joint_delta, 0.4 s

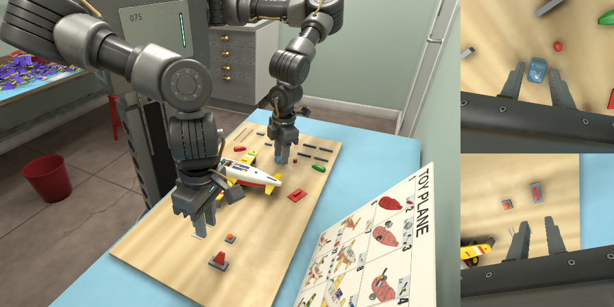R joints 104 13 -128 71 -61 24 -53, 631 -200 920, 0 0 -100, 39 -92 0, 24. L joints 92 24 -116 105 -65 -4 60, 480 180 832, -1 0 -100, 93 -36 0, 38. Torso joints 729. Camera 986 -390 1364, -67 49 -56, 62 79 -4

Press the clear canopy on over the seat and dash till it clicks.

L501500501502499500502480
